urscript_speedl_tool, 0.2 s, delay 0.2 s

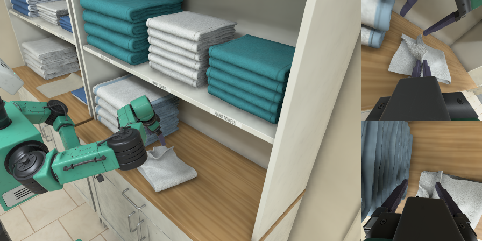R -101 720 968, 16 90 40, 69 18 -70, 76. L -164 769 875, 91 33 26, 42 -64 -65, 6. Camera 810, 0 55 84, 100 0 0

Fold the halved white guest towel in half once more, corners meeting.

speedl(in_tool([0.000, 0.000, 0.000, 0.00, 0.00, 0.00]), a=5) # right
rq_move(14) # right
speedl(in_tool([0.001, -0.004, 0.000, -0.10, 0.00, -0.17]), a=5) # left
rq_move(234) # left
